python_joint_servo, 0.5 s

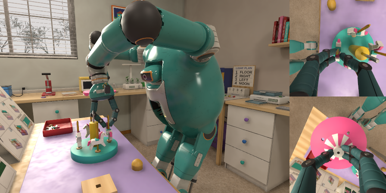R joints 94 69 -58 129 100 -95 -47, 367 -165 218, 0 0 -100, -64 77 0, 17, tips 0 -18 146, 12 17 146, -12 17 146. L joints 102 48 -86 111 -89 90 86, 400 123 103, -8 24 -97, 100 3 -7, 6, tips 0 12 145, 12 -9 146, -12 -12 146. Torso joints 444. Base. Camera 537 723 298, -43 -89 -16, -90 44 0
right.servo_j([1.636, 1.201, -1.018, 2.256, 1.738, -1.666, -0.829])
right.gripper.move(0.017)
right.move_thumb(0.000, -0.018, 0.146)
right.move_index(0.012, 0.017, 0.146)
right.move_middle(-0.012, 0.017, 0.146)
left.servo_j([1.773, 0.837, -1.507, 1.939, -1.556, 1.579, 1.503])
left.gripper.move(0.006)
left.move_thumb(0.000, 0.012, 0.145)
left.move_index(0.012, -0.009, 0.146)
left.move_middle(-0.012, -0.012, 0.146)
torso.move(0.444)
base.move(0.000, 0.000, 0.000)

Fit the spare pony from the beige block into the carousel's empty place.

right.servo_j([1.636, 1.201, -1.018, 2.255, 1.739, -1.666, -0.828])
right.gripper.move(0.003)
right.move_thumb(0.000, -0.003, 0.140)
right.move_index(0.012, 0.006, 0.143)
right.move_middle(-0.012, 0.004, 0.140)
left.servo_j([1.759, 0.830, -1.515, 1.932, -1.573, 1.569, 1.504])
left.gripper.move(0.000)
left.move_thumb(0.000, 0.000, 0.139)
left.move_index(0.012, -0.001, 0.143)
left.move_middle(-0.012, -0.001, 0.142)
